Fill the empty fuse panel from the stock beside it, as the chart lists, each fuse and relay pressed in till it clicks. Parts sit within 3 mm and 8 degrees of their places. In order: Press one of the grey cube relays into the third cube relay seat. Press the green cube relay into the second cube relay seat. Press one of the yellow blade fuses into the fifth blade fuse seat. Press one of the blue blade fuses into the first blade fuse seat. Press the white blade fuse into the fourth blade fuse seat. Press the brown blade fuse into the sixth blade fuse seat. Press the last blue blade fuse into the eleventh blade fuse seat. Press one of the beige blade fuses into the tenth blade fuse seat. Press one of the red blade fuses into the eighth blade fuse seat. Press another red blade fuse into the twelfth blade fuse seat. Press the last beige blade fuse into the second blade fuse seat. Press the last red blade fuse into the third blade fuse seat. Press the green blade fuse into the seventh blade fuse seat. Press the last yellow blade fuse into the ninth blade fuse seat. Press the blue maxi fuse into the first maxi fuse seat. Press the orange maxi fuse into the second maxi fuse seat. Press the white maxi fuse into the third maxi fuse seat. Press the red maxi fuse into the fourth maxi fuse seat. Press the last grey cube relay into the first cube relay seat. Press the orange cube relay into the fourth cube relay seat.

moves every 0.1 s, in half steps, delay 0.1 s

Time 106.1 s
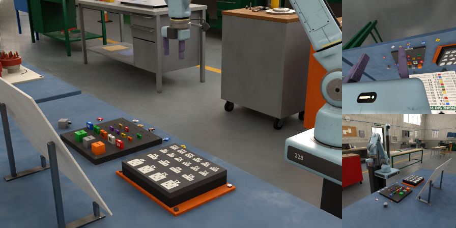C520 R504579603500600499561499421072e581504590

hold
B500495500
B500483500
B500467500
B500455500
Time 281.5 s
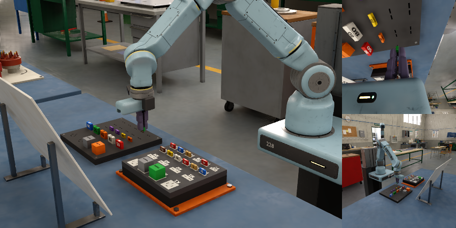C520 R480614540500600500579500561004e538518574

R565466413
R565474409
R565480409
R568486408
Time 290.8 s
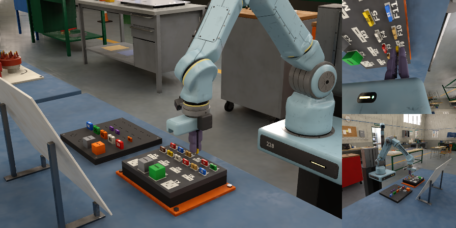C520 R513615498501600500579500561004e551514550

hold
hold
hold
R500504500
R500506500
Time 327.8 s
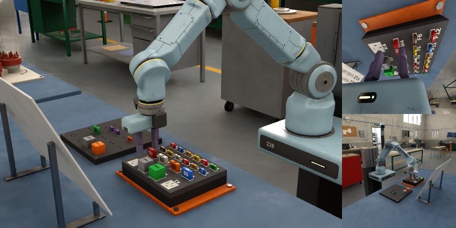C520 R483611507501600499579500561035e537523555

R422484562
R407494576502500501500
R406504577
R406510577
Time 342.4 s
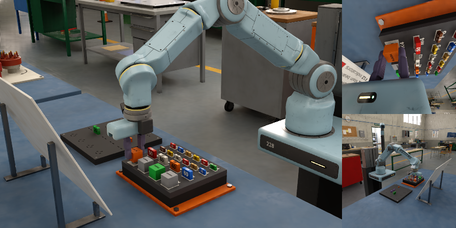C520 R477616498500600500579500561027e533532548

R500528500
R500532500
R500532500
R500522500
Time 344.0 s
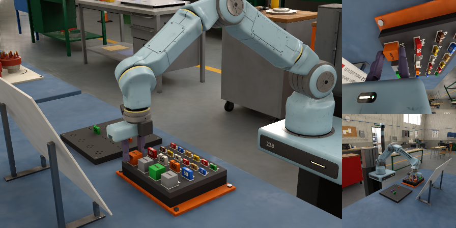C520 R477614498501600500579500561033e533531548

R505440503
R512434508
R524430515
R534438522
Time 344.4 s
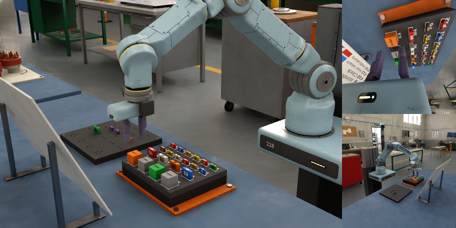C520 R481598501500600500579500561033e538524551

R542446527
R542460527
R535474523
R522488514
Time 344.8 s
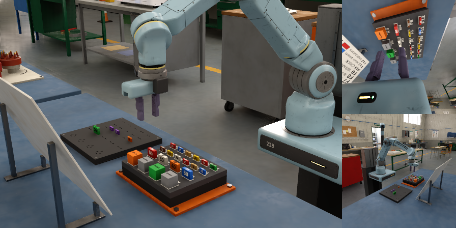C520 R488591506500600500579500561033e546514556

R510494506
hold
R500502500
hold
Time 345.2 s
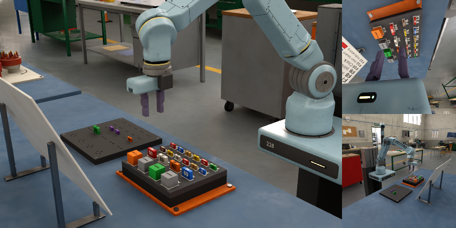C520 R489590507500600500579500561033e548513557

hold
R500500500
hold
hold
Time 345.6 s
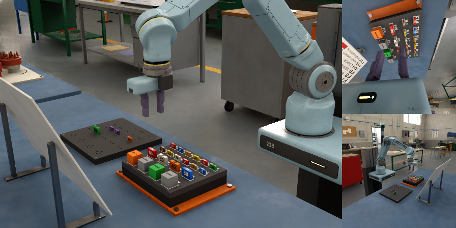C520 R490590507501600500579500561033e548513557

hold
hold
hold
hold
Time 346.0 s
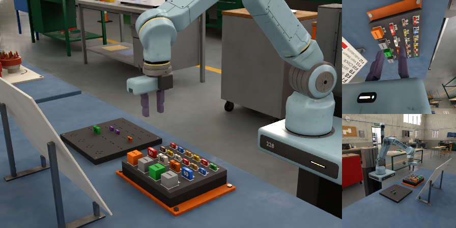C520 R490590507501600500579500561033e548513557

done
